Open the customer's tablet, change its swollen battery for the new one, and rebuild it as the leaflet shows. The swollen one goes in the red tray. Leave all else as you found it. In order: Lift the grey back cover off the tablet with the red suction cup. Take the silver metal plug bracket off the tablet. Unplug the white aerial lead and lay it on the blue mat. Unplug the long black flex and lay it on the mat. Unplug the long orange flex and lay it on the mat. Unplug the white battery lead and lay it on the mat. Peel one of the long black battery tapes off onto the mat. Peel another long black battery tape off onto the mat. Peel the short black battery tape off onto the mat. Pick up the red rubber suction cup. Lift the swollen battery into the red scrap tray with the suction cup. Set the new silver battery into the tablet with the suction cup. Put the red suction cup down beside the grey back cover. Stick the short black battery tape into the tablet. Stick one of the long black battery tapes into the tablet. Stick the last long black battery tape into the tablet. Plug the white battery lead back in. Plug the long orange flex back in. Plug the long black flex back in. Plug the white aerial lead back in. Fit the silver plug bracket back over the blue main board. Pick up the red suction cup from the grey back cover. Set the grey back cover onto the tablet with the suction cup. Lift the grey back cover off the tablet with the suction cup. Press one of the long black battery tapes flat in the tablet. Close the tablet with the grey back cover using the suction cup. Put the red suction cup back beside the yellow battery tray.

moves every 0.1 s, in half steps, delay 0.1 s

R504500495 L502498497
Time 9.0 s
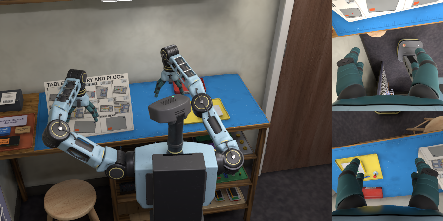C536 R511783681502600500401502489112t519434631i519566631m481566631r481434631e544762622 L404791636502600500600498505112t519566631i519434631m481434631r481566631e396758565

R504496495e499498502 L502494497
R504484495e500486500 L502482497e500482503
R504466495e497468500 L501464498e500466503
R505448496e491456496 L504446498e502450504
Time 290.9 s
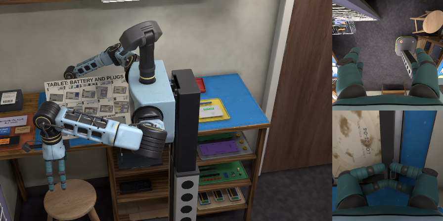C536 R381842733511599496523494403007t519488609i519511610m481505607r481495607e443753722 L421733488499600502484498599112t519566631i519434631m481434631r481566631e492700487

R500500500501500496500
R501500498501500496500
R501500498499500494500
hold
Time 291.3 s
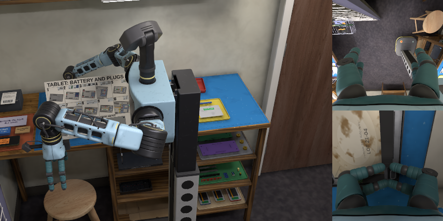C536 R381842733513599497523494403006t519488608i519511610m481505607r481495607e442754721 L421733488499600502484498599112t519566631i519434631m481434631r481566631e492700487

R500500500501500496500
R500500500501500496500
hold
hold
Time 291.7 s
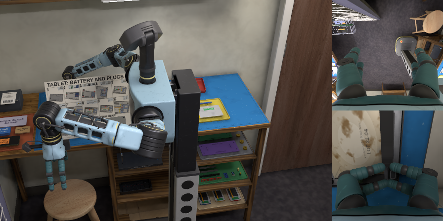C536 R381842733514599496522493403006t519489608i519511610m481505607r481495607e441755721 L421733488499600502484498599112t519566631i519434631m481434631r481566631e492700487

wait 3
R500500500500500500500
R501498498
hold
hold
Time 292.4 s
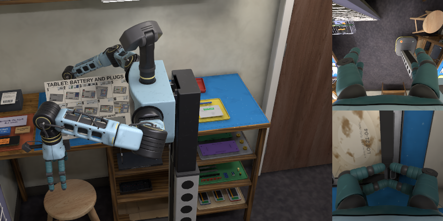C536 R381842733514599496522493403006t519489608i519511610m481505607r481495607e441754721 L421733488499600502484498599112t519566631i519434631m481434631r481566631e492700487

R503496500
R503494500501500498500
hold
R503494500
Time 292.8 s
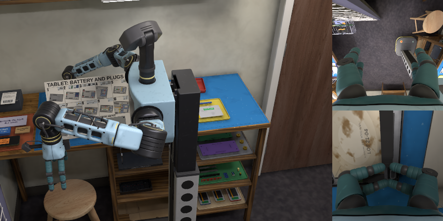C536 R381842733515599497522493403006t519489608i519511610m481505607r481495607e441754721 L421733488499600502484498599112t519566631i519434631m481434631r481566631e492700487

R503494500
R503494500
R503494500
hold
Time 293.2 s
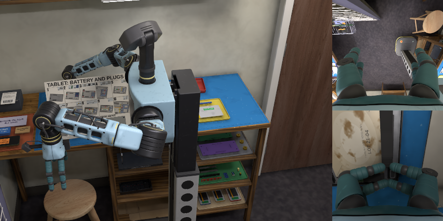C536 R381841733515599497522493403006t519489608i519511610m481505607r481495607e441754721 L421733488499600502484498599112t519566631i519434631m481434631r481566631e492700487

R503496500
R501496498
hold
hold
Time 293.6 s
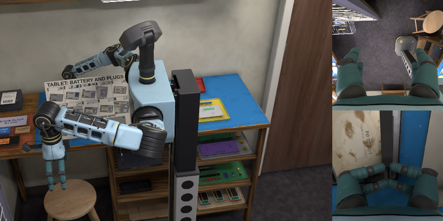C536 R381840733515599497522493403006t519489608i519511610m481505607r481495607e442754721 L421733488499600502484498599112t519566631i519434631m481434631r481566631e492700487

R501498498
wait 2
R503496500
R504494498
R506490499502500501500
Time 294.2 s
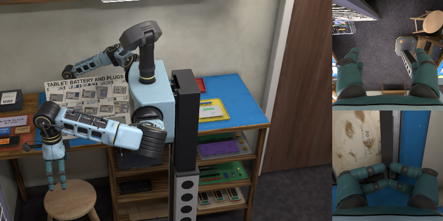C536 R381840733515599497522493403006t519489608i519511610m481505607r481495607e442753722 L421733488499600502484498599112t519566631i519434631m481434631r481566631e492700487

R507486500503500502500
R508484499
R510484500503500502500
R508484499503500502500
